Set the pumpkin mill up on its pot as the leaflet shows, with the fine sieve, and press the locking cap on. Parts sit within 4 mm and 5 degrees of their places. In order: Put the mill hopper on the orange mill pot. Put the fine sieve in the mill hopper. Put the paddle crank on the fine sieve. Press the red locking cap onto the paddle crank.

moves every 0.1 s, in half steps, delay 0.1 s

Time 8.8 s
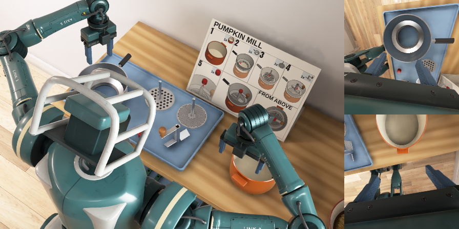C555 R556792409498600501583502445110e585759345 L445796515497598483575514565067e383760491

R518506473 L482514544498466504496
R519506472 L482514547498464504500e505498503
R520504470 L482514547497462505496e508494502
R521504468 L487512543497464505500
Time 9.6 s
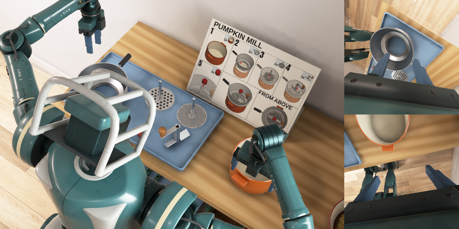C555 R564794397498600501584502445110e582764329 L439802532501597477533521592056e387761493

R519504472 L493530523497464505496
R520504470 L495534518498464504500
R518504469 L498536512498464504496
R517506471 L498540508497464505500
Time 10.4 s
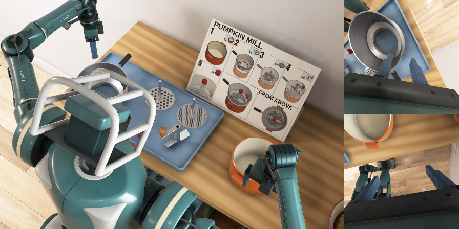C555 R572797384498600501584502445110e575768316 L437817537507597475478526594041e387766493

R507502490 L502514496499488502500
R503502495 L501506498
hold
R500500500
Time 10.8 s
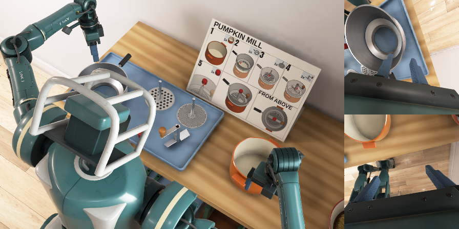C555 R573797383498600500583502445110e574768314 L437820537508596475470526592041e386767493

hold
L500502500500500500497
L501504498500500500497
L500508496500500500497
L502514492
L503524490500500500496
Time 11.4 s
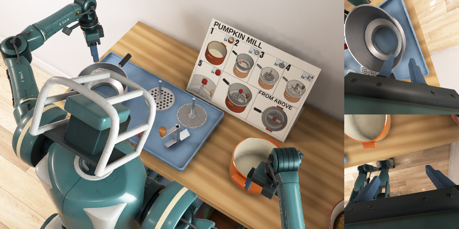C555 R573797383498600500583502445110e574768314 L437821536508596475470526592036e386768493

L503530490
L502534492502500501496
L502536492
L502534492500500500497
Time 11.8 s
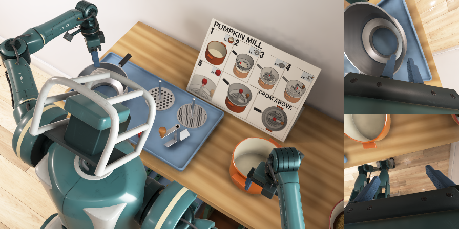C555 R573797383498600500584502445110e574768314 L438827534508597475470526592028e384770492

L500532491
L502528492
L503522495503500499500
L504512497
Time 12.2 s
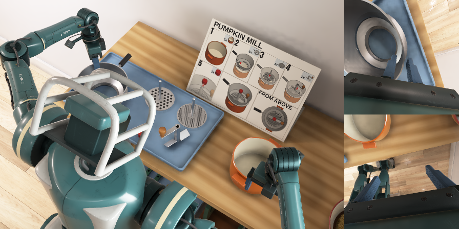C555 R573797383498600500584502445110e574768314 L438834533508597475470526592025e384772492

hold
L500502500
L500500500500500500475
L500500500
hold
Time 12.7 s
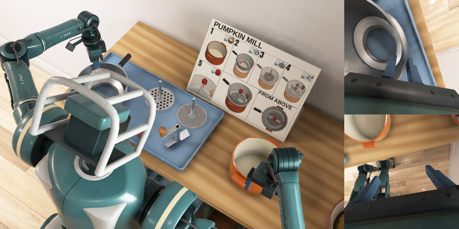C555 R573797383498600500584502445110e574768314 L438836532508597477470525592025e383772492

hold
hold
hold
hold
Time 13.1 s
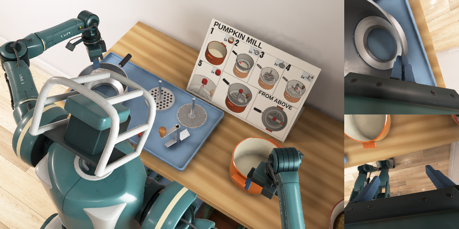C555 R573797383498600500583502445110e574768314 L438835532509597475470526592003e384772492

hold
hold
L499496502504502502500
L499488502
L500472500
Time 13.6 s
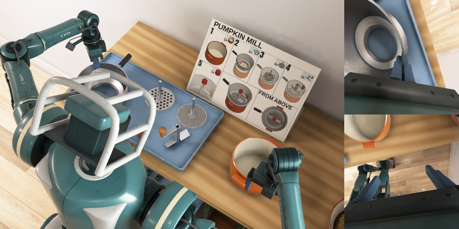C555 R573797383498600500583502445110e574768314 L438835532509596475470527592003e384772492

L502456496
L504436497496500498500e501476498
L504422500e505474503
L505412498e503470499
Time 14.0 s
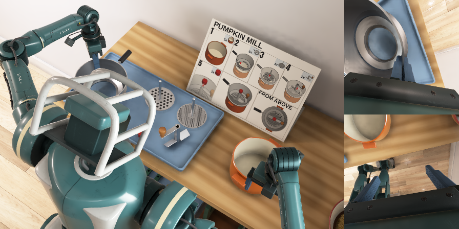C555 R573797383498600500583502445110e574768314 L438829532507597477470524592003e383769492

L504406493496500498500
L512406486495500497500
L524414479495498497500
L536428469496490498500
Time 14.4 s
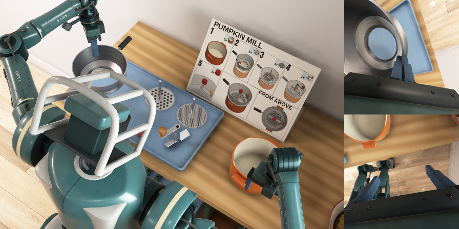C555 R573797383498600500583502445110e574768314 L440808531508596475471526592003e384763492

L544442458498484499500
L553460449498480499500
L561474444496478498500
L566486442496478498500
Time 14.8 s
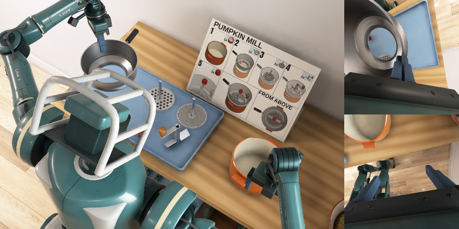C555 R573797383498600500583502445110e574768314 L447796524511596476463527589003e385760492

L569494441498480499500e518486505
L571500442498480499500
L571498440496480498500
L571496440496480498500
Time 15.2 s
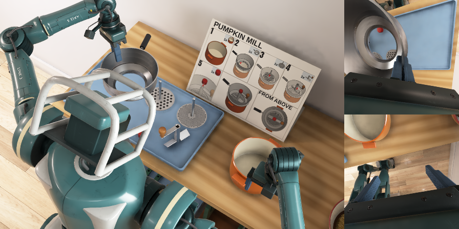C555 R573797383498600500584502445110e574768314 L462794511514596478449527582003e389757493

L571496440499480497500
L571494440499480497500
L571494442497480496500
L571494442497480496500
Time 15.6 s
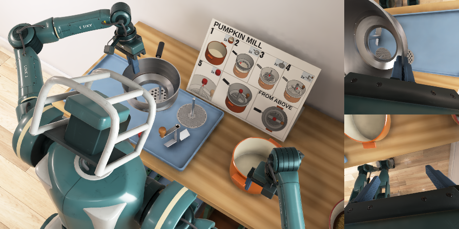C555 R573797383498600500583502445110e574768314 L479794496518596481435527571003e397756495

L571494442498480499500e554480505
L571494442498480499500e557478503
L571496442499482497500e558482501
L568496443499482497500e560482497
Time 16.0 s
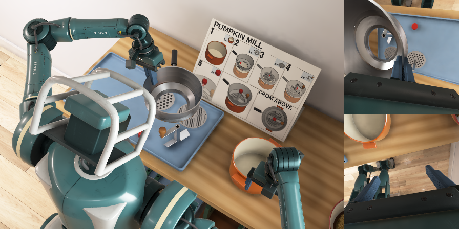C555 R573797383498600500584502445110e574768314 L492794485521596483426527561003e409752496

L570494444499480497500e564482495
L571496442499480497500e565482491
L569498441497480496500e565482487
L567498440497480496500e566480482
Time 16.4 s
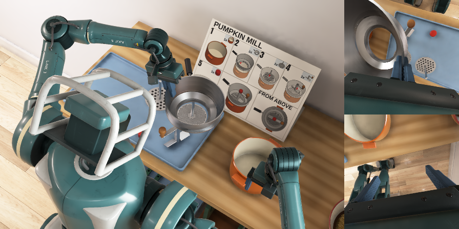C555 R573797383498600500583502445110e574768314 L509793471523596487416527548003e424747495

L567492440499480497500
L567490440499480497500
L569492441499480497500
L568494443499480497500
